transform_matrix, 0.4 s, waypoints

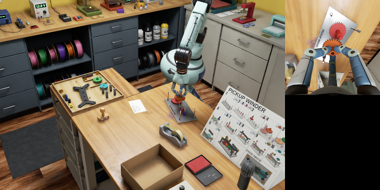R 58 -506 901, 0 2 -100, 76 65 1, 10, tips 0 -12 146, 10 7 146, -12 8 146. Base. Camera 502 -1824 1824, -38 73 -56, 88 47 1
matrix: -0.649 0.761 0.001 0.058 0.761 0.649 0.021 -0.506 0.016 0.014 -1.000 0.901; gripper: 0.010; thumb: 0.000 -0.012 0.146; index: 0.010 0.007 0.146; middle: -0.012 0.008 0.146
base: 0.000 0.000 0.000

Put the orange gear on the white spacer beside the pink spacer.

matrix: -0.649 0.761 0.001 0.057 0.760 0.649 0.021 -0.506 0.016 0.014 -1.000 0.895; gripper: 0.000; thumb: -0.001 0.000 0.139; index: -0.010 0.001 0.134; middle: 0.008 -0.003 0.132
